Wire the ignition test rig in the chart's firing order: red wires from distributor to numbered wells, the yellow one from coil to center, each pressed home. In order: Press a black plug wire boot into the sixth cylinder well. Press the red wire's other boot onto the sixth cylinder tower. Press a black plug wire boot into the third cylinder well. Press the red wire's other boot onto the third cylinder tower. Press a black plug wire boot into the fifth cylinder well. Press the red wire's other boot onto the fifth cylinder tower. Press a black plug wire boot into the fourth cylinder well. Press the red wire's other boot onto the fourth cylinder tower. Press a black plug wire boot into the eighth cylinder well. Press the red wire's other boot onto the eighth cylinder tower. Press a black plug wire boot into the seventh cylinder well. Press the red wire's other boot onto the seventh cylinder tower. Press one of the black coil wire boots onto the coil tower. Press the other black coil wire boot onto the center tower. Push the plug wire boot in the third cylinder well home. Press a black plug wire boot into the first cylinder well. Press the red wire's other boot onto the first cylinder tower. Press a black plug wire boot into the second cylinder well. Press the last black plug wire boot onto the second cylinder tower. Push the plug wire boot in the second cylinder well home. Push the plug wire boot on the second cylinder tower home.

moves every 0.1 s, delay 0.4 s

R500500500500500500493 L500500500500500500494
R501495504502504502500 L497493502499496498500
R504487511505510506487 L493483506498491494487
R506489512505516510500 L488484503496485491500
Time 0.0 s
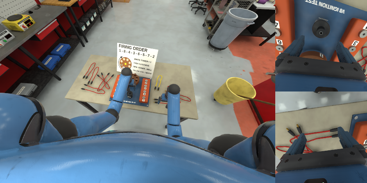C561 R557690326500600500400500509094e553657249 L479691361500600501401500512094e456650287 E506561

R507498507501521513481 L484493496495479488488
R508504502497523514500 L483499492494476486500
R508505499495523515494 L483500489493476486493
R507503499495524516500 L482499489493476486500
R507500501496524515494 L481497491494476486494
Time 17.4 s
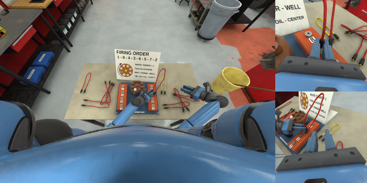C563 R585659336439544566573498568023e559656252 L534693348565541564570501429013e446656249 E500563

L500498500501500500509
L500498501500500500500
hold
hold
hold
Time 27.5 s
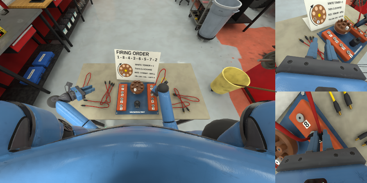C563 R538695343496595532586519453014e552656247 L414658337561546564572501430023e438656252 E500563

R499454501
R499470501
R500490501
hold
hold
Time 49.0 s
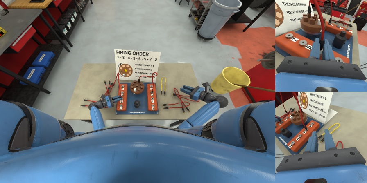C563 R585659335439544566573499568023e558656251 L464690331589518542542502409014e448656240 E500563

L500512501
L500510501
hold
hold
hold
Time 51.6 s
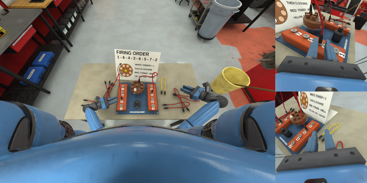C563 R585659335439544566573499568023e559656251 L454690326589519541542501409023e448656242 E500563

hold
hold
hold
hold
hold
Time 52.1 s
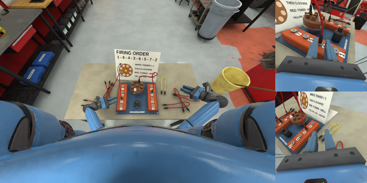C563 R585659335439544566573499568023e559656251 L454690326589519541541501409023e448656242 E500563

hold
hold
hold
hold
hold
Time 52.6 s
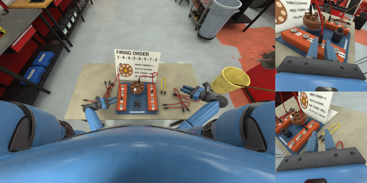C563 R585659335439544566573499568023e558656251 L454690326589519541541501409023e448656242 E500563

hold
hold
hold
hold
hold
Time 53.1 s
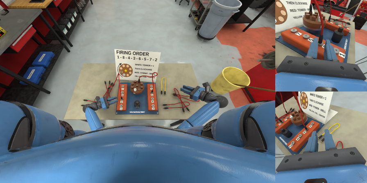C563 R585659335439544566573499568023e558656251 L454690326589519541541501409023e448656242 E500563

hold
L489492502500498504504
L479487505499496509500
L479498515499494515500
L482512524499492521500
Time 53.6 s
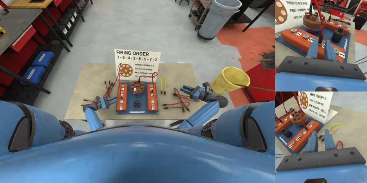C563 R585659335439544566573499568023e559656251 L454690326589519541541501409023e448656242 E500563

L480514527499490524497
L476509525499489525500
L473507524499490525500
L472507524499490524500
L471502521500489524500
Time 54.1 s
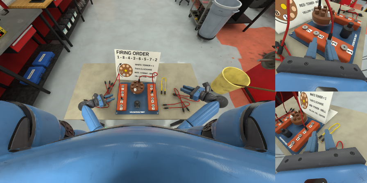C563 R585659335439544566573498568023e559656252 L446689333579538548548510413027e448656243 E500563

L471498517500489523500
L478503518501491519500
L487509519501494513500
L495507512500497506500
hold
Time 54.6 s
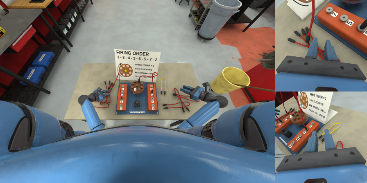C563 R585659335439544566573499568023e559656251 L431693346543568560554534423024e447656243 E500563

hold
L500500499
L500500500
hold
L504504505500502500500
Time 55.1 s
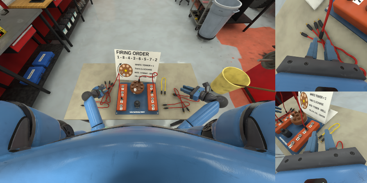C563 R585659335439544566573499568023e558656251 L425696354522574563553545428024e445656244 E500563

L510510514500505500500
L512513518500505500500
L508512514500503500500
L504510508
L502507506
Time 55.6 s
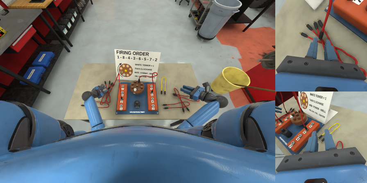C563 R585659335439544566573499568023e558656252 L425696355523574563552545428024e445656245 E500563

L502505504
L502504503
L501502502
L501501501
hold
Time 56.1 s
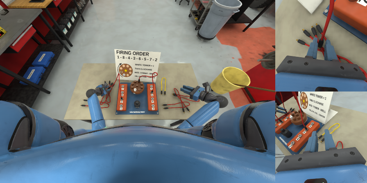C563 R585659335439544566573499568023e559656251 L429703361526574562549545425024e443656251 E500563

L500500500500500500476
hold
hold
hold
L500499500
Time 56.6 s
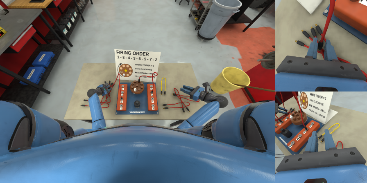C563 R585659335439544566573499568023e559656251 L430704362526574562549545425024e442656252 E500563

hold
hold
hold
L500493500
L500480501
L500465500
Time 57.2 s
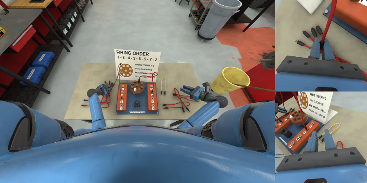C563 R585659335439544566573499568023e559656251 L430704362526574562549545425014e442656252 E500563

L500453499
L500460499
L500480500
hold
hold
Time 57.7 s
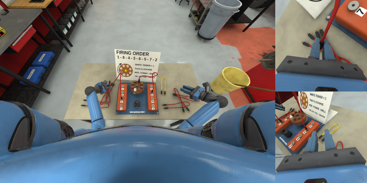C563 R585659335439544566573499568023e559656251 L430692362526574562549545425014e443656252 E500563

hold
hold
hold
hold
hold
